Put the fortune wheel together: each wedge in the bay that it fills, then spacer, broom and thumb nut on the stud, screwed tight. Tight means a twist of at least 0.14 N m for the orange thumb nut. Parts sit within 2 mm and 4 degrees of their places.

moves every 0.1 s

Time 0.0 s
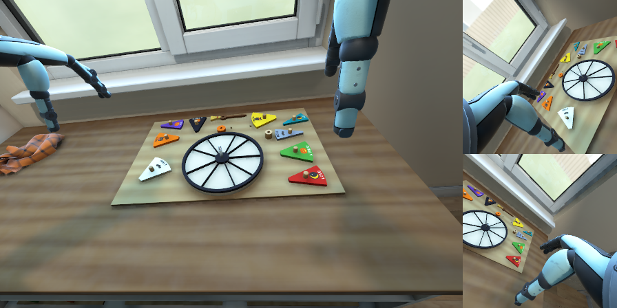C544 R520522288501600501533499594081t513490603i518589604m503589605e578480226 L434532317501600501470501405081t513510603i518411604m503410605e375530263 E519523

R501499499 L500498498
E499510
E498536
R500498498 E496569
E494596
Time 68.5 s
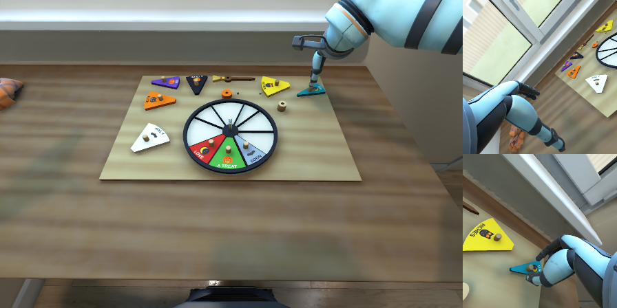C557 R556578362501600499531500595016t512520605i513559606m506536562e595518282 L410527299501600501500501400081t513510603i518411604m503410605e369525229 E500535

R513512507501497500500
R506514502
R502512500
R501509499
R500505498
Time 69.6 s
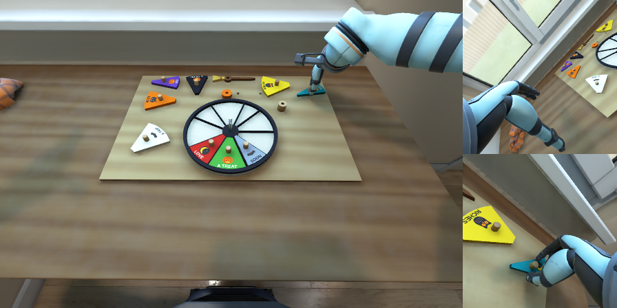C557 R559586363501600500529500596016t512520605i513559606m506536562e597523282 L410527299501600501500501400081t513510603i518411604m503410605e369525229 E500535

R501499499t501502499i500497499
R501499500t501504500i500496500
Rt501505499i501494499
Rt500501500i500498500
Rt500502499i500497499
Rt500500501i500501500
Ri500501500
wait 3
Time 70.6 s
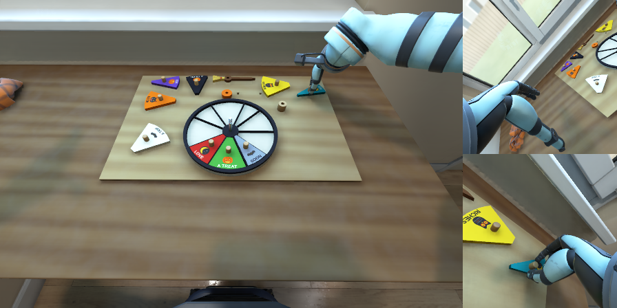C557 R559586364501600500529500596010t513524604i513555605m506536562e596523282 L410527299501600501500501400081t513510603i518411604m503410605e369525229 E500535

Rt500500499
R500498499
Rt500505499i500498500
Ri500496500
Rt500504500
Rt500503500i500496500
Rt499503500i500496500
Ri500496500
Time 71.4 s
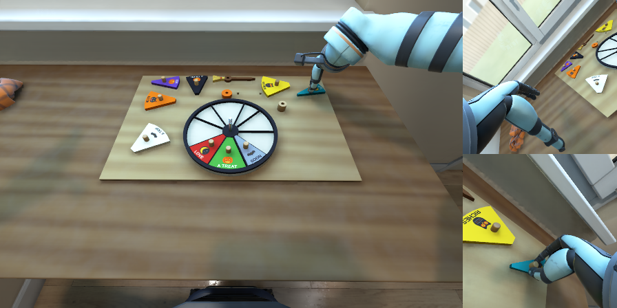C557 R558586364501600500529500596003t513529604i513551605m506536562e596523282 L410527299501600501500501400081t513510603i518411604m503410605e369525229 E500535

Rt500500499i500499500
R500499499t501504499i501495498m500500499
Rm500500497
Rt501506499i501494498
Rm500500497
R501498499t501506498m500500497
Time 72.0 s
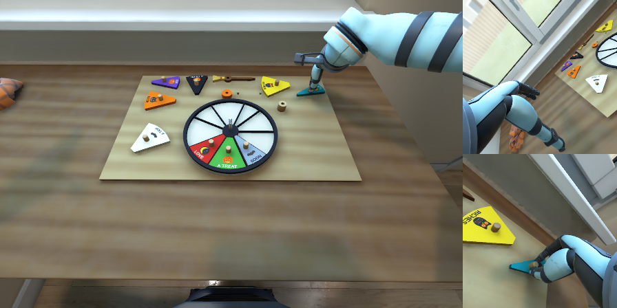C557 R558586364501600500529500596001t513529604i513549605m506537559e596523283 L410527299501600501500501400081t513510603i518411604m503410605e369525229 E500535

R500495499
R500491498m500500497
R500487498
R500485498500499500500
R496483496500497500500m500501498
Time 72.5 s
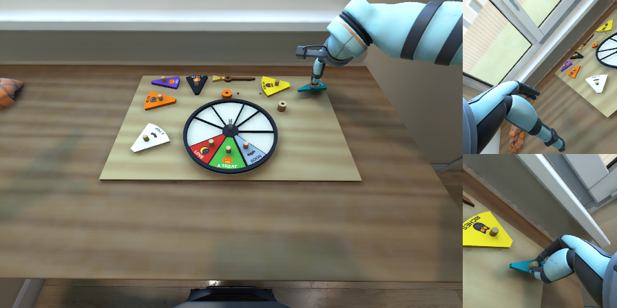C557 R558582364501600500529500596001t513530604i513549605m506537555e596521282 L410527299501600501500501400081t513510603i518411604m503410605e369525229 E500535

R490483493500496500500
R483486489500494500500
R477490485500492500500
R475493484500491501500
R474494484500490501500
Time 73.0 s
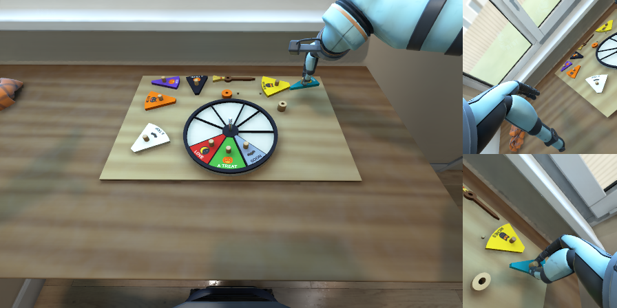C557 R548576358501600501517499599002t513530604i513549605m506538554e596517281 L410527299501600501500501400081t513510603i518411604m503410605e369525229 E500535

R474494484500489500500
R475494485500489500500
R475496485500489501500
R474499484500489501500
R474500484499489500500
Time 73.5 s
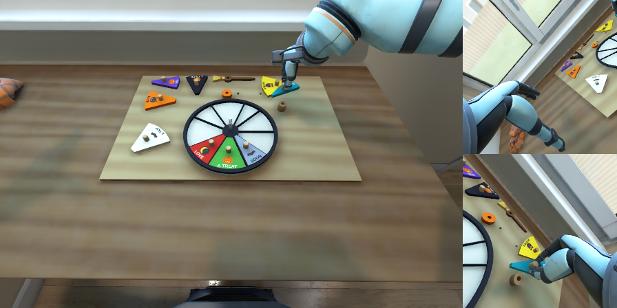C557 R533574350501600501496499600002t513530604i513549605m506538554e594516281 L410527299501600501500501400081t513510603i518411604m503410605e369525229 E500535

R474500484499490500500
R474500485500490501500
R475501485500490501500
R478503486500492500500
R479504488500494500500
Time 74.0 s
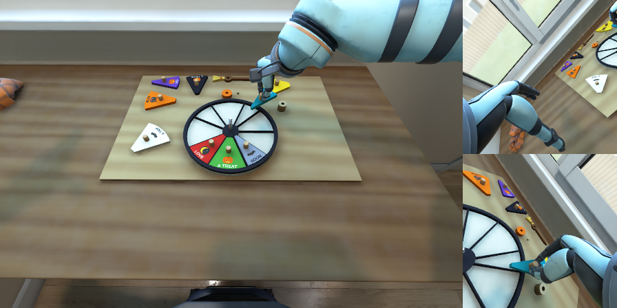C557 R519576342501600501478500597002t513530604i513549605m506538554e589516284 L410527299501600501500501400081t513510603i518411604m503410605e369525229 E500535

R482503490500495501500
R486503491500496501500
R489504492
R491504493500499500500
R493503495500498500500
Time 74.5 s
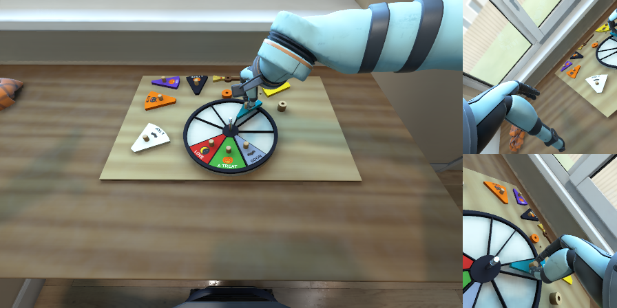C557 R511579338500600501472499596002t513530604i513549605m506538554e585517286 L410527299501600501500501400081t513510603i518411604m503410605e369525229 E500535

R496502496
R499501497
R501501498
R501501499
R501500499
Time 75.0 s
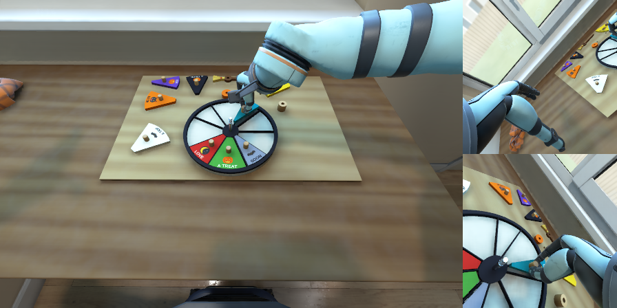C557 R509580337500600501471500596002t513530604i513549605m506538554e585518287 L410527299501600501500501400081t513510603i518411604m503410605e369525229 E500535

hold
hold
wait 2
R502499498500499500500
R503499498500498500500
R502499499
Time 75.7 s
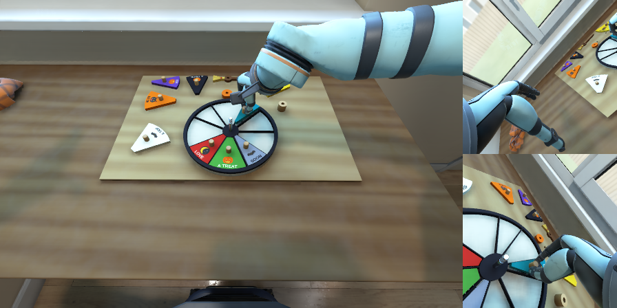C557 R510581337500600501469500595002t513530604i513549605m506538554e585518287 L410527299501600501500501400081t513510603i518411604m503410605e369525229 E500535

R501499499
R501500499
R501501499
R501501499
R501501499
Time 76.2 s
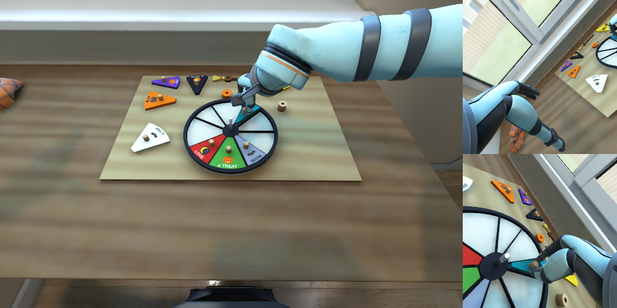C557 R510582337500600500469500595002t513530604i513549605m506538554e585518287 L410527299501600501500501400081t513510603i518411604m503410605e369525229 E500535

hold
R501500499
R501500499
R501500499
R501500499
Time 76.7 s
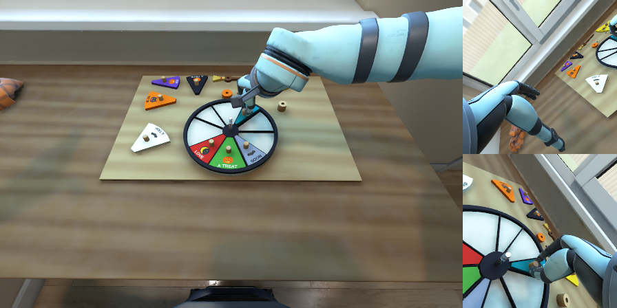C557 R510583337500600500469500595002t513530604i513549605m506538554e585519287 L410527299501600501500501400081t513510603i518411604m503410605e369525229 E500535

R501501499
R501501499
R501501498
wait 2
Rt500504499i501495499
Rt500501500i500498500
Rt500499500i500501500
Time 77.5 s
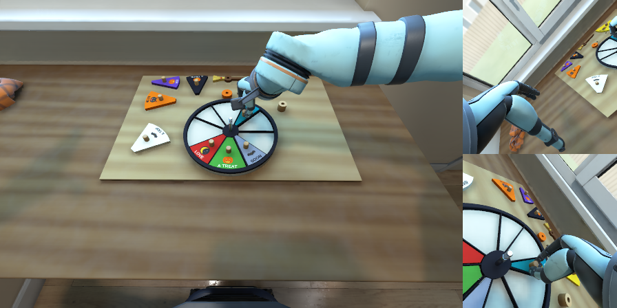C557 R510584337500600501469500595003t513529604i513551606m506538554e585519287 L410527299501600501500501400081t513510603i518411604m503410605e369525229 E500535

Rt500499500
Rt500498500i500502500
Rt500497500i500502500
Rt500494500i500506500m500500501
Ri500507499m500498503
Rt500495501m500499503
Rt500497500i500502500m499500505
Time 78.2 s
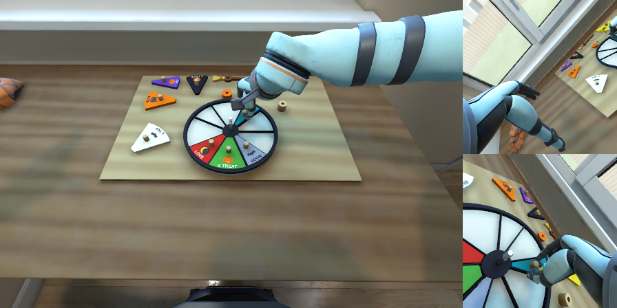C557 R510584337500600500469500595012t513523604i513558605m506536556e585519287 L410527299501600501500501400081t513510603i518411604m503410605e369525229 E500535

Rm499500505
Rm500500505
Rm500500502
Rm500500502
hold
R501497499
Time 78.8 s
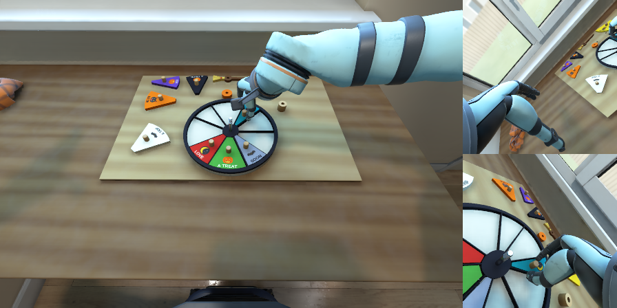C557 R510584337500600500469500595013t513521604i513558605m505536562e585519287 L410527299501600501500501400081t513510603i518411604m503410605e369525229 E500535

R501493499
R502488500
R503482502
R505478506501501500500
R513482516501503500500
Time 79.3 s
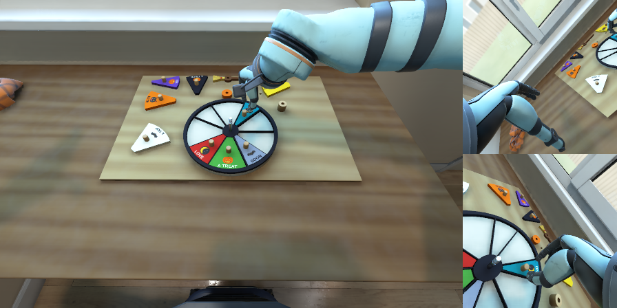C557 R511577339500600501470499595013t513521604i513558605m505536562e586516286 L410527299501600501500501400081t513510603i518411604m503410605e369525229 E500535

R521488525500504500500
R525492530500504500500
R525495530500505500500
R525497529501506500500
R524499529501506500500
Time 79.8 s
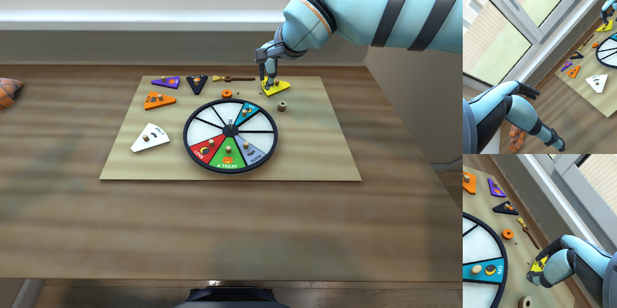C557 R524573354500600501478499598013t513521604i513558605m505536562e588517285 L410527299501600501500501400081t513510603i518411604m503410605e369525229 E500535

R523501529501505500500
R521504529501504500500
R519510525501503500500
R516515519501502500500
R510517512
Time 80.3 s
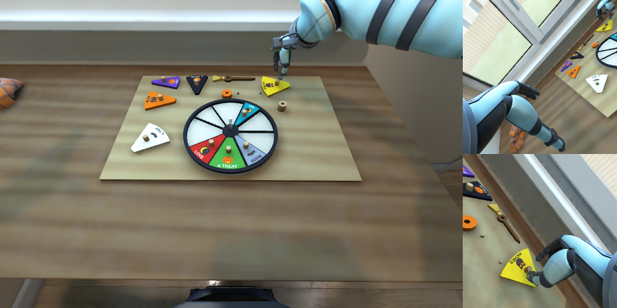C557 R534578369500600501485499599013t513521604i513558605m505536562e586524288 L410527299501600501500501400081t513510603i518411604m503410605e369525229 E500535

R504517505
R501513501
R501508499
R501504499
R501503498
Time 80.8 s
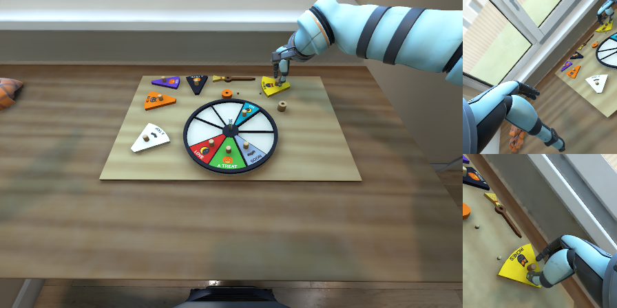C557 R535585371500600501485499599013t513521604i513558605m505536562e585527289 L410527299501600501500501400081t513510603i518411604m503410605e369525229 E500535

hold
R501500499
hold
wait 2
R501499498
R501500497t500504499i500495499m500500499
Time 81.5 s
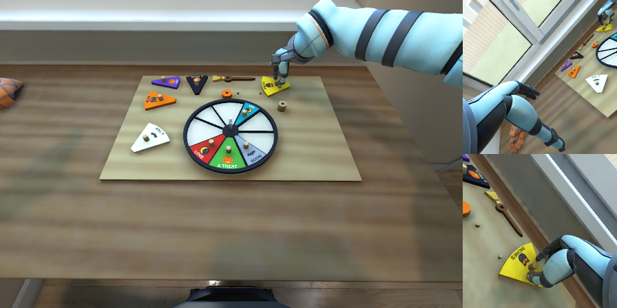C557 R535586371500600501485499599013t513521604i513558605m505536562e585528289 L410527299501600501500501400081t513510603i518411604m503410605e369525229 E500535

Rt500501500i500499500m500501500
Rt500503500i500496500
Rt500502501m500500501
Ri500496500
Rt500503500i500496500
